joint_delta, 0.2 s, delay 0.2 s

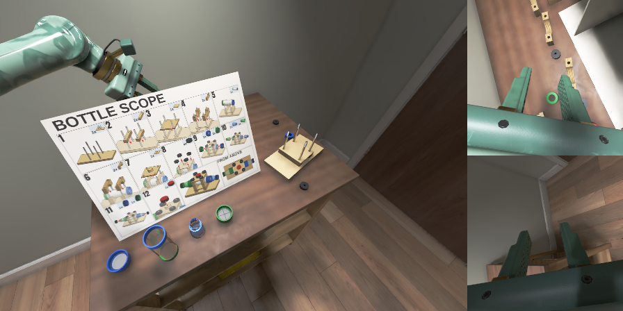R joints -20 51 66 129 90 -92 97, 417 -562 944, 74 -21 -64, -66 -41 -63, 38. L joints 109 50 -88 75 136 -75 125, 676 252 944, 31 -55 -78, -93 0 -37, 36. Torso joints 190. Base. Head 3 48. Camera 215 4 1220, 67 3 -74, 5 -100 0

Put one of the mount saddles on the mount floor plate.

R500500499500498501500500 L376547476492590583523500 B500500500
